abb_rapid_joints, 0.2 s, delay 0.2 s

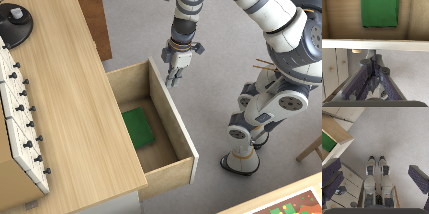R joints 119 3 81 71 113 90 -113, 405 29 961, 0 0 -100, 0 -100 0, 120. L joints 138 -2 8 123 -71 -21 122, 311 237 763, 5 26 -96, 71 -68 -15, 0. Torso joints 443. Camera 65 875 1739, 21 -47 -86, -91 -41 0
T_ROB_R: MoveAbsJ [119.3,2.9,80.6,71.4,113.3,89.7,-113.4], vmax, fine, tool0;
T_ROB_R: g_MoveTo 120.0;
T_ROB_L: MoveAbsJ [138.5,-2.1,8.0,123.5,-71.2,-21.1,121.9], vmax, fine, tool0;
T_ROB_L: g_MoveTo 0.0;
Set_torso [442.8];

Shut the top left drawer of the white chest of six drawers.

T_ROB_R: MoveAbsJ [119.3,2.8,80.6,71.2,113.4,89.8,-113.5], vmax, fine, tool0;
T_ROB_L: MoveAbsJ [135.3,1.3,0.1,114.1,-74.2,-20.2,116.1], vmax, fine, tool0;
